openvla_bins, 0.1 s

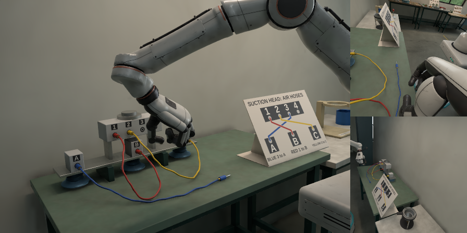R -21 90 980, -12 84 53, 99 6 13, 15, tips 24 41 154, 25 93 156, 9 62 105, -14 57 94, -30 55 85. Base. Camera 490, -4 -98 -21

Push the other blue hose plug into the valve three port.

135 130 134 133 140 128 28 128 128 128 128 128 128 128 128 128 128 128 128 128 128 128 128 128 128
